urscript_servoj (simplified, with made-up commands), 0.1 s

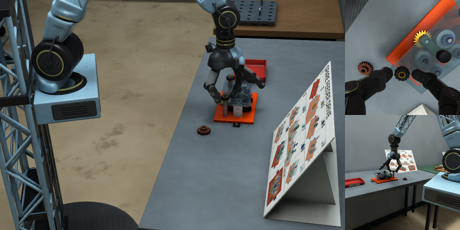R joints 21 21 11 120 -6 39 -26, 591 -107 93, 0 0 -100, 94 35 0, 36, tips 0 -31 175, 30 122 160, 0 28 178, -30 124 157. Torso joints 472. Camera 207 -1664 949, 11 86 -50, 99 -15 -5
servoj([0.3611, 0.3703, 0.1905, 2.1017, -0.1127, 0.6759, -0.4490])
rq_move(195)
set_thumb([0.000, -0.031, 0.175])
set_index([0.030, 0.122, 0.160])
set_middle([0.000, 0.028, 0.178])
set_ring([-0.030, 0.124, 0.157])
set_torso([0.472])

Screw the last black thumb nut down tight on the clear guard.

servoj([0.4407, 0.3782, 0.2845, 2.1013, -0.1676, 0.6796, -0.8084])
set_index([0.030, 0.125, 0.156])
